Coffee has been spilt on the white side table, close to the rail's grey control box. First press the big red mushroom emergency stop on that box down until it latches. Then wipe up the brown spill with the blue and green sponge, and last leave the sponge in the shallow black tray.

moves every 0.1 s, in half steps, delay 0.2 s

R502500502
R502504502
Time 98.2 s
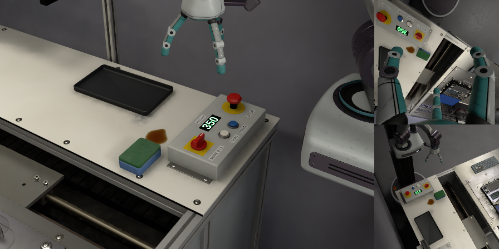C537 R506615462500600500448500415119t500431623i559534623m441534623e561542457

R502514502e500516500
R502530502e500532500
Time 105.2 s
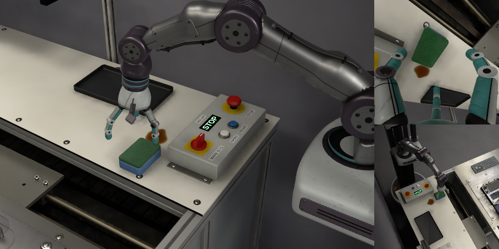C537 R467683490491600503415491552110t500438623i553531623m447531623e525606473

hold
hold
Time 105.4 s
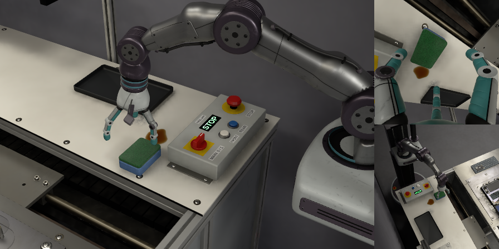C537 R467683490490599503415490552110t500438623i553531623m447531623e524606473

hold
R506498503
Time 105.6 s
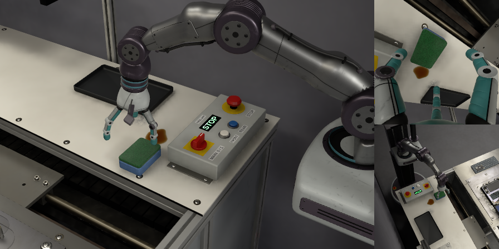C537 R467683490490599503415490552110t500438623i553531623m447531623e524606473

hold
hold
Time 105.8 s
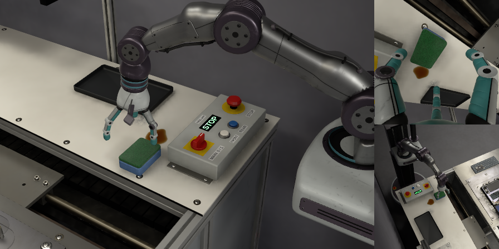C537 R467683490490599503415490552110t500438623i553531623m447531623e524606473

hold
R506520503
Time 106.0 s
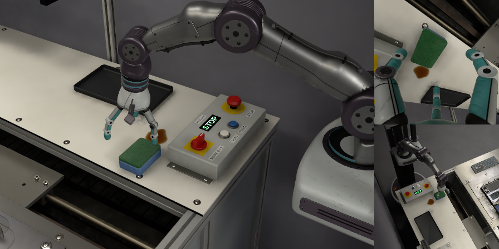C537 R467683490490599503415490552110t500438623i553531623m447531623e524606473

R508540503
R508554503
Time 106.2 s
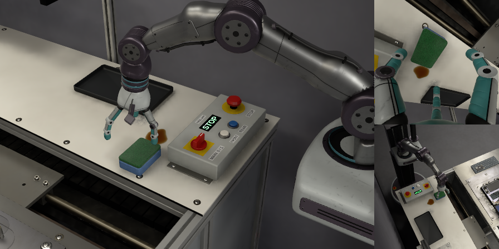C537 R467683490490599503415490552110t500438623i553531623m447531623e524606473

R506554503
R504548501
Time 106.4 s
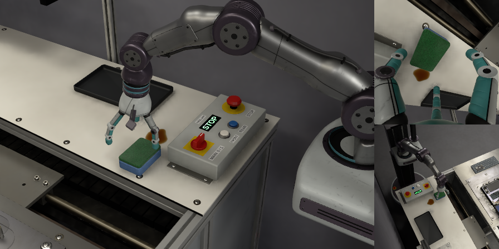C537 R468688491490599503415490552110t500438623i553531623m447531623e524607473

R504538501
R502530500
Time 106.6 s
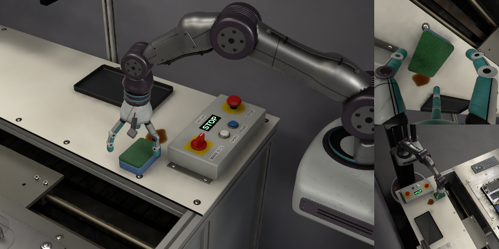C537 R468693491490599503415490552110t500438623i553531623m447531623e523610474

R504526501
R502514500
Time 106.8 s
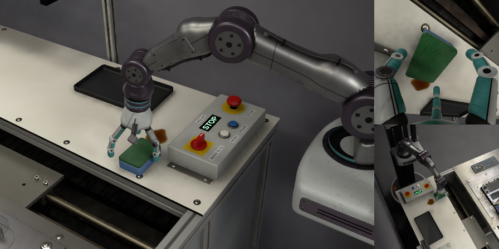C537 R468697491490599503415490552110t500438623i553531623m447531623e522612474

hold
hold
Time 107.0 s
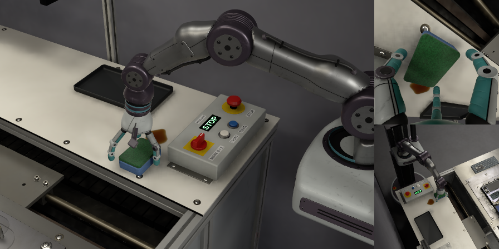C537 R468700491490599503415490552110t500438623i553531623m447531623e521614474

Rt500507500i494497500m506497500
Rt500514500i489494500m511494500
